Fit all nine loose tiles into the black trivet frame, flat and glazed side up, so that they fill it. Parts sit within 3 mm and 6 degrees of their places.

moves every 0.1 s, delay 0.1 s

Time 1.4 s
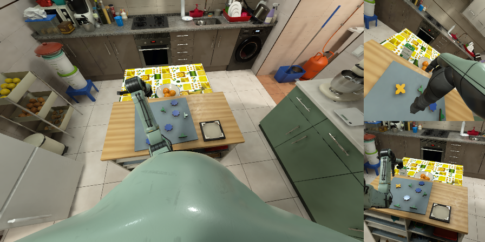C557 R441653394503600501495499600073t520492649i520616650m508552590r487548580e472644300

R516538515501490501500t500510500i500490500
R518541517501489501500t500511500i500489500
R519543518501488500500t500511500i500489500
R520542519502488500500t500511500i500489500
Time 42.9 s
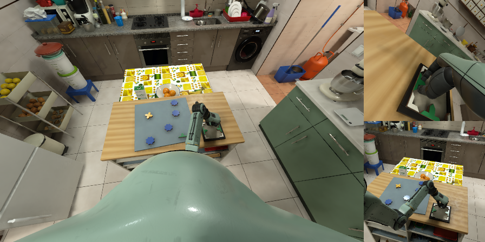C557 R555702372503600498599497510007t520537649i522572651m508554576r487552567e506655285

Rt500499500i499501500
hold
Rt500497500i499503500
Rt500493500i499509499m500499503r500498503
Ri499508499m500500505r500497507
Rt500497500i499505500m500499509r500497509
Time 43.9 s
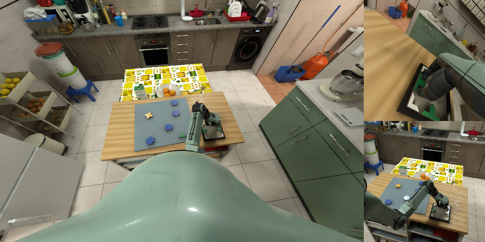C557 R555702372503600498599497510016t520531649i520581650m508553586r487548578e506655285

Rm500499504
R500498500
R500491500
R498482499
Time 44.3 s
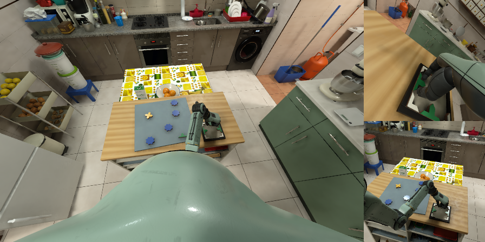C557 R555701372503600498599497510016t520532649i520581650m508552589r487548580e506655285

R487475494501500501500
R475474489503499501500t500498500i500501500
R463482484505499500500i500502500
R454490480506499501500
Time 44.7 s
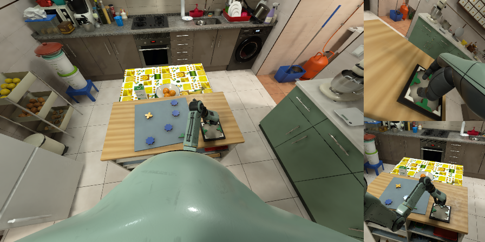C557 R547691369503600502599497511016t519531649i520581650m508552590r487548580e503656282

R450497479506498501500
R449501479506498501500
R450502478506499502500
R451502477506499502500
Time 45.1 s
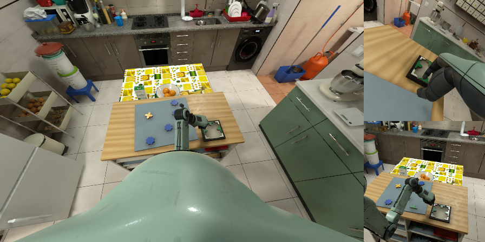C557 R525689361502599512599496513018t519530649i520583650m508552590r487548580e497661268

R452504479506498502500
R455506481505498502500
R463510484504499501500
R473513488503499501500
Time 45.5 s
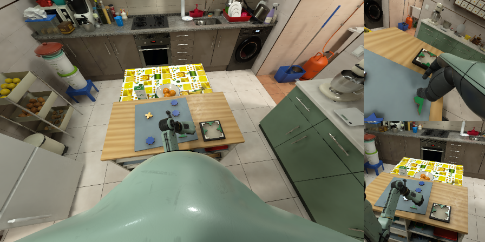C557 R505691352500598521599496515018t519530649i520583650m508552590r487548580e495663255

R485513493
R493511496500499502500
R497506499
hold
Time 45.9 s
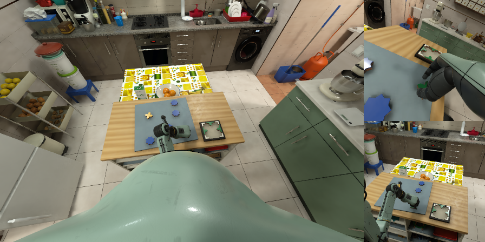C557 R498696349499597523599497516018t519530649i520583650m508552590r487548580e495663250

R500500500500500500500
hold
R500501500
R501505500
R501508500
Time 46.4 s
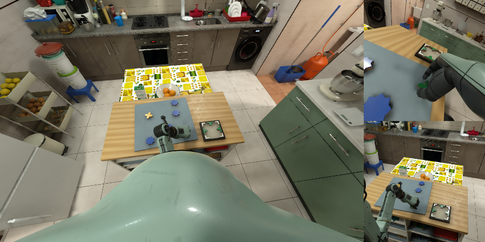C557 R498697349499597523599497516018t519530649i520583650m508552590r487548580e495663249

R500509500
R499508500
R499506500
R500504500
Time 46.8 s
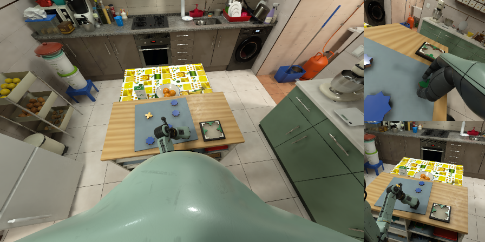C557 R498701349499597523599497516018t519530649i520583650m508552590r487548580e496663249

R500502500
R500501500
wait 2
Rt500503500i500498500
R501501500t500506500i500494500
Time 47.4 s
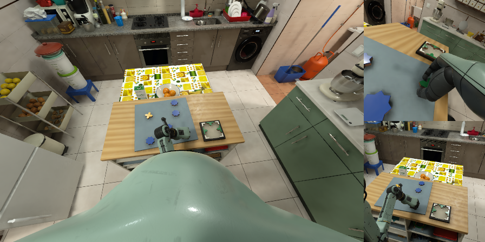C557 R498702349499597523599497516018t519530649i520583650m508552590r487548580e496663249

Rt500509500i501491500
Rt500511500i501489500
Rt500502499i500497499
Rt501506498i501494498m500500498r500500498
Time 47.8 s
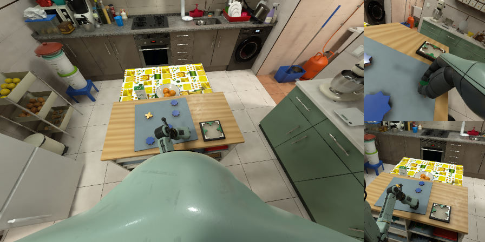C557 R499702350499597523599498516005t519538649i521574651m508552590r487548580e496663248

Rt501510496i502490496m500499496r500500496
Rt501512497i502488497
R500497500m500500496r500500496
R500494500m500500496r500500497
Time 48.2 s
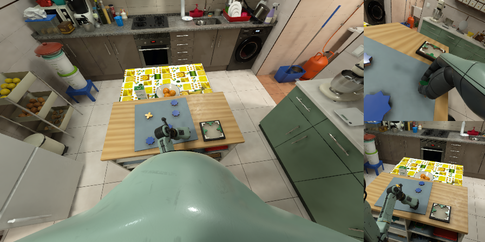C557 R499702349499597523599498516004t519539648i521573650m508551586r487548576e496663248

R502488500m500500496r500500497
R506482499m500500496r500501497
R518478499
R531478498500501500500m500500496r500501497
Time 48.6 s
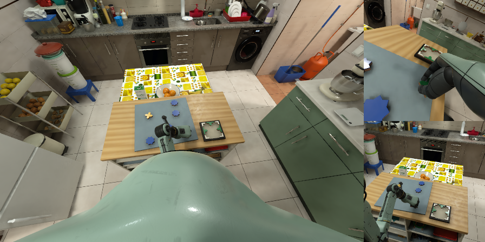C557 R501695349499597523599498516004t519539648i521572650m508552581r487549572e496663249

R542484498
R549492498m500501497r500501497
R551497499
R550499499501501499500
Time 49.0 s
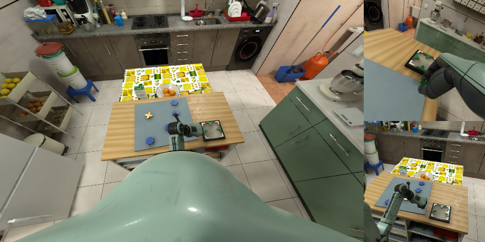C557 R520690348498597523599498515004t519539648i521572650m508552577r487550569e497663247

R550500499t502511497m500501498r500502499
R549500499500501499500
R547503500
R544506500500501498500
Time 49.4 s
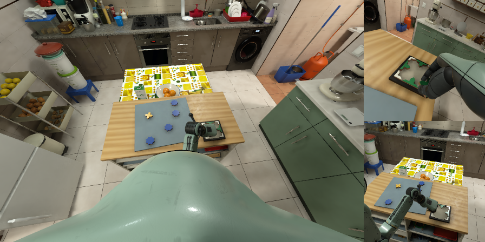C557 R542690348498597523599499515005t520539648i521573650m508554575r487552567e497663248

R536510499
R526513498501501499500
R515513499
R506510500500501499500
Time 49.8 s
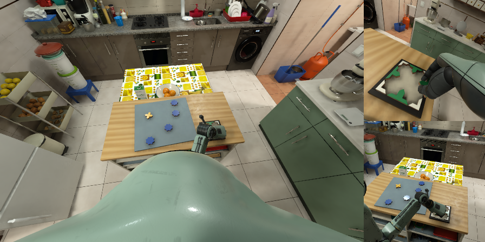C557 R556694347498597524599498514005t520539648i521573650m508554575r487552567e498663250

R501506501
hold
hold
hold
hold
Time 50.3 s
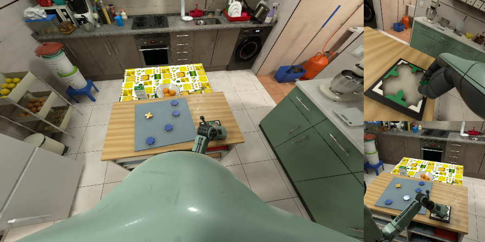C557 R557696347499597524599497513005t520539648i521572650m508554575r487552567e499663250

R501502501500503500500
R502503503500505500500
R501504503500504500500
R500505500
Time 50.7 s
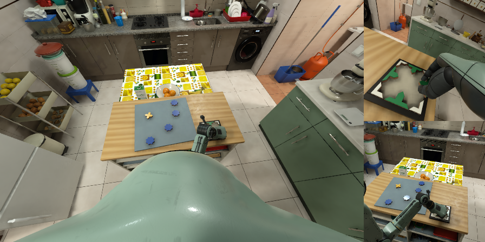C557 R558697348501597524600497508005t520539648i521572650m508554575r487552567e499663251

R500505499
R500505499
R500505500
R500505501
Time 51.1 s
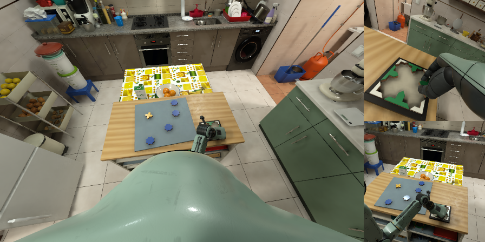C557 R558700348501597523600497508005t520539648i521572650m508554575r487552567e499663251

R500504500
R500505499
R500505499
R500504499
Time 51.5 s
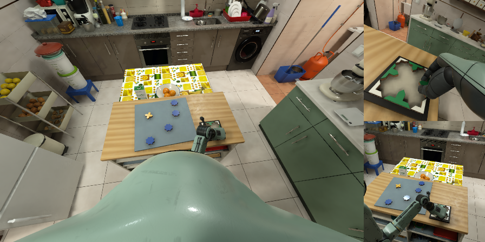C557 R558702348501597523600497508005t520539648i521572650m508554575r487552567e499663251

R500503499
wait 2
R500501500t502508498i501492498
Rt500503499i500497499
Rt500499500i500501500
hold
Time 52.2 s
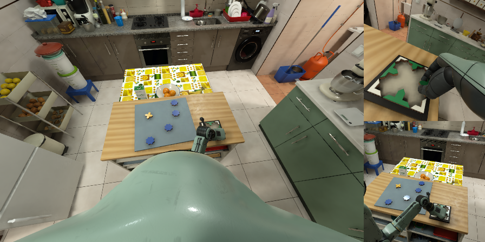C557 R558703348501597524600497508006t520538648i521573650m508554575r487552567e499663250

Rt500499500i500501500
Rt500499500i500501500
Rt500497500i500503500
Rt500494500i499506500m500499503r500498503
Rt500493500i499505500m500499505r500497507
Rt500494500m500501509r500497508
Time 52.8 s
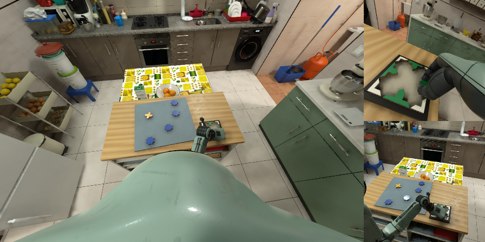C557 R558703348501597524600497508011t520535648i521577650m508553576r487552568e499663250

Rt500495501m499500510r500498508
Rr500499505
Rm500499505r500500504
Rt500499500m500500502
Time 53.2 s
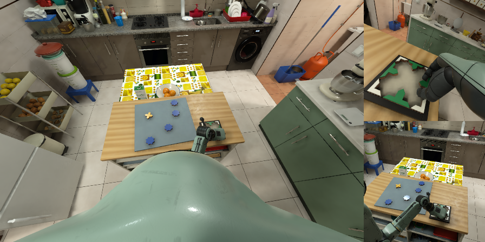C557 R558703348501597524600497508018t520529649i520580650m508553587r487548578e499663250

Rm500500502
R500499500t500501500
R500491500
R498482500t500502500
R489475504499498500500t500502500
